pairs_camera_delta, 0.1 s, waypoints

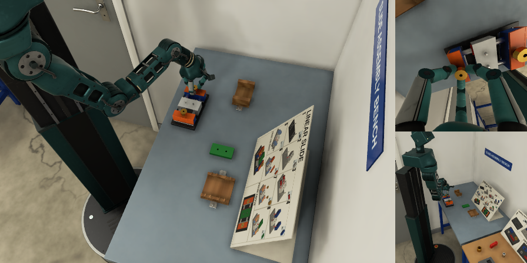R -13 -174 1365, 6 54 84, -93 33 -14, 22, tips 0 -20 152, 16 9 153, -17 10 153. Base. Camera 1128, -6 -54 -84

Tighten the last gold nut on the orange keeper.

position x=+1 y=+0 z=+0 rotation rx=+1.0 ry=+8.7 rz=+13.2 grip=-16 thumb thumb_x=+0 thumb_y=+7 thumb_z=-4 index index_x=-9 index_y=-6 index_z=-5 middle middle_x=+10 middle_y=-6 middle_z=-5 | base forward=+0 left=+0 turn_left=+0.0
